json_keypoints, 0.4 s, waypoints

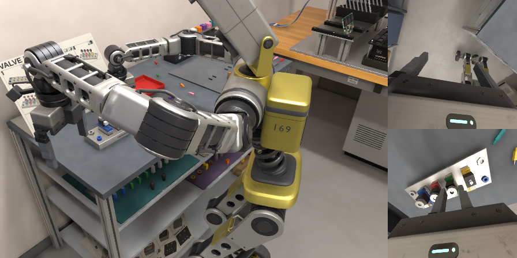R 537 -118 96, 0 0 -100, -60 -80 0, 29. L 385 383 317, 0 0 -100, 0 -100 0, 110. Base. Camera -65 878 805, 24 -77 -59, -95 -30 1
{"right": {"points": [537.2, -118.0, 216.2, 551.6, -98.6, 96.1, 522.3, -137.7, 96.3]}, "left": {"points": [384.6, 382.8, 437.1, 384.7, 317.9, 317.1, 384.6, 447.9, 317.1]}, "base": [0.0, 0.0, 0.000]}

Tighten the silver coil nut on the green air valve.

{"right": {"points": [536.8, -117.5, 216.2, 530.4, -94.2, 96.1, 542.9, -141.5, 96.2]}}
